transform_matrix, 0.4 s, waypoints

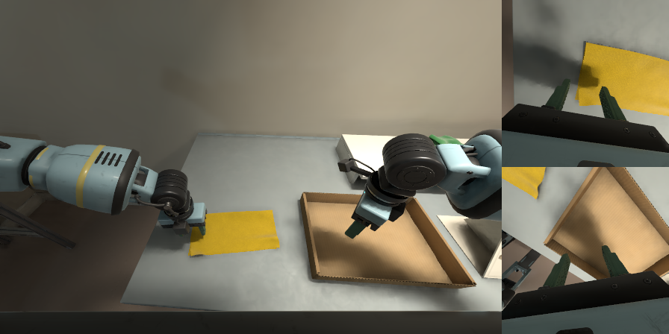R 373 -260 163, 0 0 -100, 76 -65 0, 60. L 404 179 46, 0 1 -100, 6 -100 -1, 56. Base. Head 0 46. Camera 165 -1 572, 70 0 -72, 0 -100 0
right matrix: 0.645 0.764 -0.003 0.373 0.764 -0.645 0.000 -0.260 -0.002 -0.002 -1.000 0.163; gripper: 0.060
left matrix: 0.998 0.061 -0.002 0.404 0.061 -0.998 0.007 0.179 -0.002 -0.007 -1.000 0.046; gripper: 0.056
base: 0.000 0.000 0.000
head: -0.001 0.798

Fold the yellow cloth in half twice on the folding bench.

right matrix: 0.645 0.764 -0.003 0.372 0.764 -0.645 0.000 -0.259 -0.002 -0.002 -1.000 0.163
left matrix: 0.997 0.075 0.000 0.404 0.075 -0.997 0.004 0.170 0.000 -0.004 -1.000 0.020
